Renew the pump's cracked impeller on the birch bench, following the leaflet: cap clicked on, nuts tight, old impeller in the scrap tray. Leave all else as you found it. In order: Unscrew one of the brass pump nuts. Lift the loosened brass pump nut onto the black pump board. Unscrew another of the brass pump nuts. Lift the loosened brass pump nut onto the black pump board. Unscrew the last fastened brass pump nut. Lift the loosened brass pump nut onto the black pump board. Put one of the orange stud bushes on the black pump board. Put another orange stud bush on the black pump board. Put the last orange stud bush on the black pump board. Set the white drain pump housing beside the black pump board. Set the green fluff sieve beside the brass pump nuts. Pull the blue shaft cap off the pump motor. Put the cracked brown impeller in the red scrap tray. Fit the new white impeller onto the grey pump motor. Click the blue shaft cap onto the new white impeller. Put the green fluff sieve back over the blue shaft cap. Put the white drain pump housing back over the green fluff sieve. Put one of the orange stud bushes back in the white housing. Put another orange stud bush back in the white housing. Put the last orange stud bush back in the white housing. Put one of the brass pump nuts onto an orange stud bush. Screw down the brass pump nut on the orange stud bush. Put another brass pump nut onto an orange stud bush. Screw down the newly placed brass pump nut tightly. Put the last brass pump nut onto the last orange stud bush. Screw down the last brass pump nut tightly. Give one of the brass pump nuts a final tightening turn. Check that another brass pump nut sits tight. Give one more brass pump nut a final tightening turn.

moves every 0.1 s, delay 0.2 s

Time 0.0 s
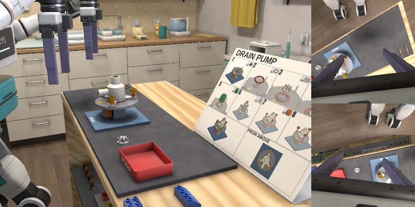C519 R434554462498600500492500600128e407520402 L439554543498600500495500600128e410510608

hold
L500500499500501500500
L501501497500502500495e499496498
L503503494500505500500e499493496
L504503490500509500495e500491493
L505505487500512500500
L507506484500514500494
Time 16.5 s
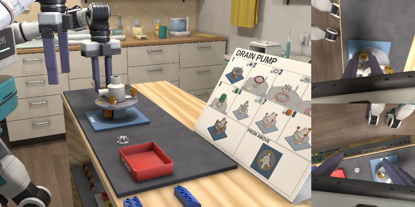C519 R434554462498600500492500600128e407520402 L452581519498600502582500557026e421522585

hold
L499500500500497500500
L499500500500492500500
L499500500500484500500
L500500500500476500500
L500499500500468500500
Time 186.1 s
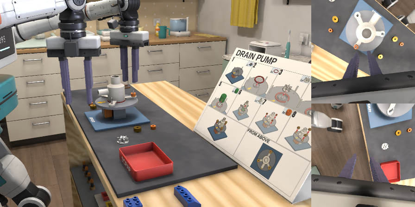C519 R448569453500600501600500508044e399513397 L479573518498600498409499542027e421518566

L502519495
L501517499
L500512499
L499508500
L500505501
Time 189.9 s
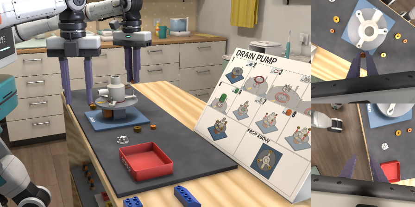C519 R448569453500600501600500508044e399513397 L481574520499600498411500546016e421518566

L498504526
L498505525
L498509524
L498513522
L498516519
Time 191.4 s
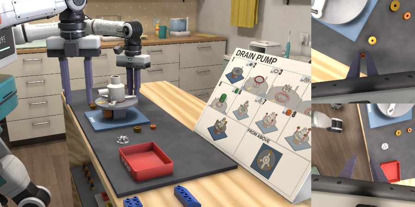C519 R448569453500600501600500508044e399513397 L480599548499600498411500546016e420530596

L500504500
hold
hold
hold
L500500500500500500515
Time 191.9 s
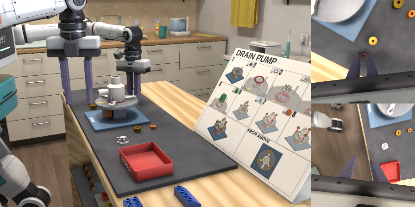C519 R448569453500600501600500508044e399513397 L479603548499600498411500546016e420532597

L500500500500500500511
hold
hold
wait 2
L500498500
L500496499
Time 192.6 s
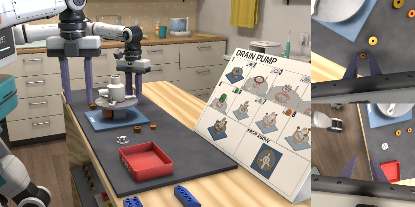C519 R448569453500600501600500508044e399513397 L480603548499600498411500546027e420532597

L500493499
L500490500
L500485500500501500500
L500480500500502500500e499487498
L500477499500503500505
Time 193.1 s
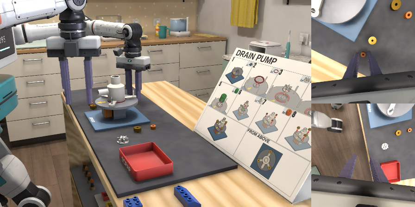C519 R448569453500600501600500508044e399513397 L479599548499600498411500547027e420531597

L500476497500504500500
L499476493500505500500
L497476489500507500500
L496476487500507500509
L495477486500507500500
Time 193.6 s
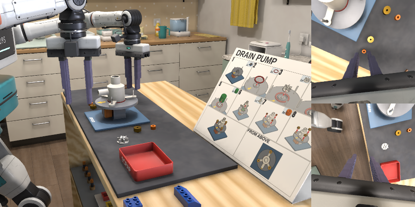C519 R448569453500600501600500508044e399514397 L479586545499600498415500553032e420524595

L495477486500508500504
L496478486500508500500
L496479486500508500503
L496480484500508500500
L495480482501509500500
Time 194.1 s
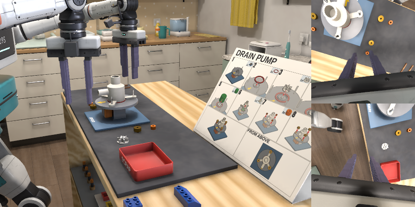C519 R448569453500600501600500508044e399514397 L476573538499600498424500565043e420518589

L494483479500510500500
L493487477500509500500
L493490477500509500500
L492492476500510500505
L492493474500510500500
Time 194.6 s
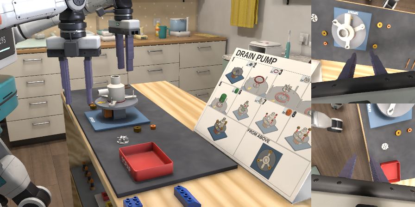C519 R448569453500600501600500508044e399514397 L472564527498600499437500578043e419513580

L493494474500509500500
L492495474500509500500
L492497475500509500505
L493501476500509500497
L495508482500507500500
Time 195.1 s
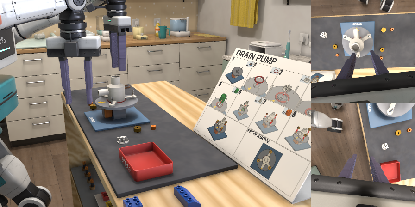C519 R448569453500600501600500508044e399514397 L467560513498600499452500588048e419511569

L497517491500504500500
L499520497
L500517500
L500512500
L501508500
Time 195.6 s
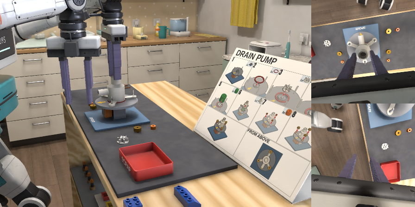C519 R448569453500600501600500508044e399514397 L465567506498600500460499592045e419514564

hold
L500502500
hold
hold
hold
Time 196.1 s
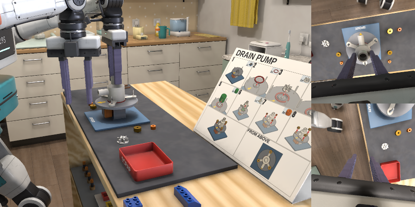C519 R448569453500600501600500508044e399514397 L465570506498600500460500592045e420516565

L500500500500501500492
hold
hold
hold
hold
L500500500500500500492
